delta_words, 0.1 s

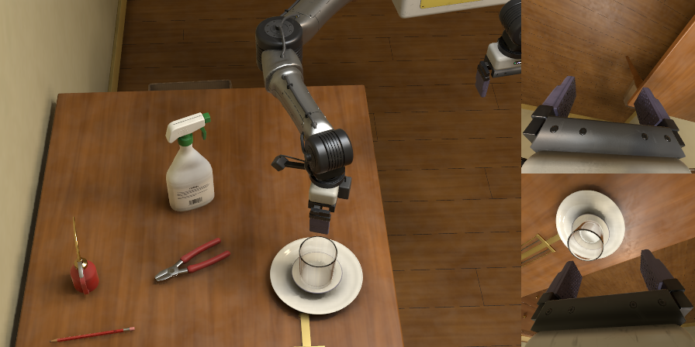R 115 1402 1080, 0 100 0, 23 0 97, 94. L 511 1313 1345, 0 100 0, -98 0 -20, 94. Base. Camera 1593, -1 77 64, 100 1 0

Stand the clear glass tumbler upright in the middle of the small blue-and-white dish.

R right 1 up 1 away 1 tipaway 0 L right 0 B500500500
